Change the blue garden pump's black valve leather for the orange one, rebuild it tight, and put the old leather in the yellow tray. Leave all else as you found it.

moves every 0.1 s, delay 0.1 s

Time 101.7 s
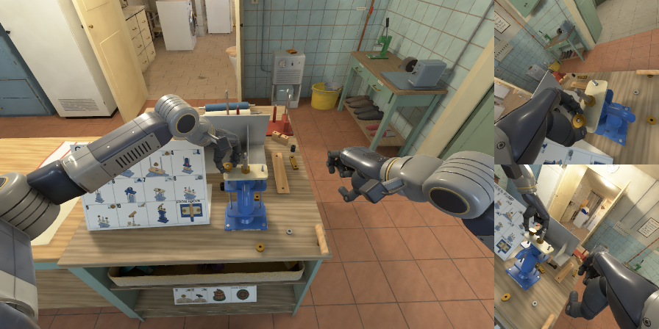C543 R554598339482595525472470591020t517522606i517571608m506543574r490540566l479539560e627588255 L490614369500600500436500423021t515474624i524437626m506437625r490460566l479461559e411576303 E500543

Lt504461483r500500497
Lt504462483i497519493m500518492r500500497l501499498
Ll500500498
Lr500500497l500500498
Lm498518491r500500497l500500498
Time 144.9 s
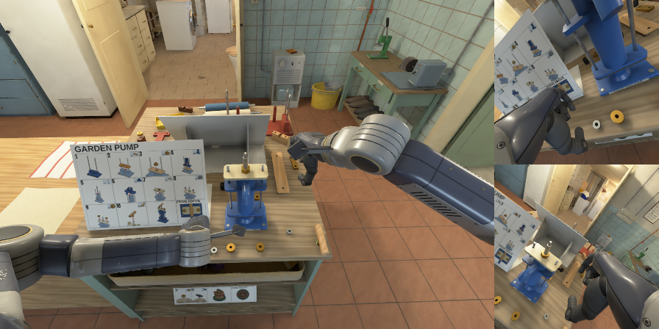C543 R531598352484598514482484597033t515514611i515580612m506543574r490540566l479539560e613578290 L472661338502600505527505404021t516479606i517429607m506457573r490460565l479461559e404593291 E500543

R455501524493506500500t500493509i500509512 L483450494506512498500t501499500e468461478
R454500527493507499500t500494509i500502507 L483449496506512498500i500499500
R460507523494506499500t500494507i500504506 L482449497506512498500
R471517515496504500500t501495505i500503503e468500515 L483448498506513498500e476455463
R485522507498502500500t502498502 L485448497506513499500e481450462
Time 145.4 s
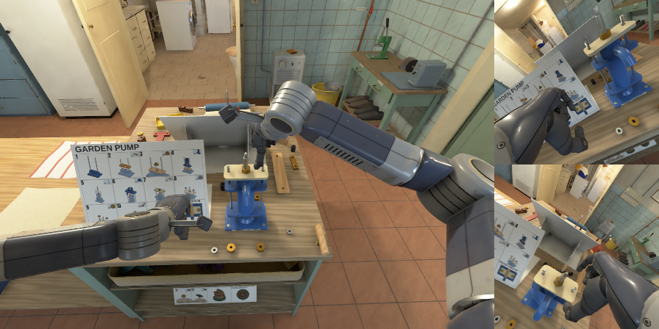C543 R508600366486599501494498600046t515505622i515588624m506543574r490540566l479539560e588571310 L463633336508598516505516401020t517477606i517428608m506457574r490460566l479461560e387572277 E500543

R497521501t502498501 L487448495506512499500e486452458
R502514498t500499500 L489450495506511498500e492453456
Rt498499500 L490454496505511498500e495465457
L491463498504509498500e497486466
Rt499500500 L491473500503506498500e497497475
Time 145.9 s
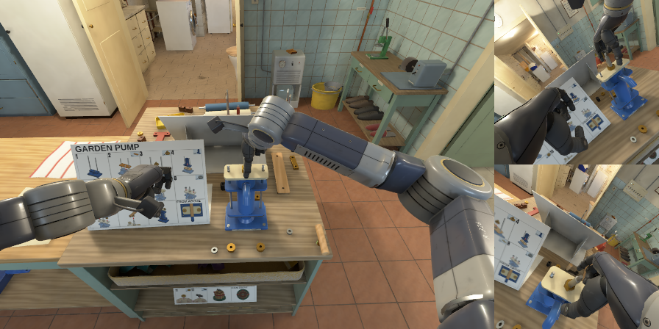C543 R504609368487599500496500600051t516502625i515592626m506543574r490540566l479539560e584574311 L456608335513596524485525404020t517477606i517428608m506457574r490460566l479461560e380547254 E500543

L495485500502504499500e499500487
R501500500
L501499499
hold
hold
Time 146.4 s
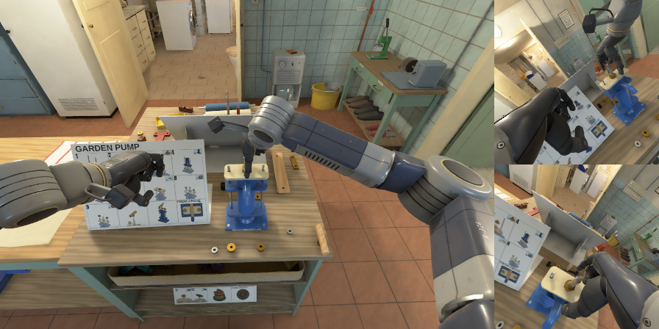C543 R504609368487599500496500600051t515501625i515592626m506543574r490540566l479539560e584574311 L454598335517595526478530407020t517477606i517428608m506457574r490460566l479461560e380546246 E500543

hold
R501499498
R503499498 L501501498
hold
hold
hold
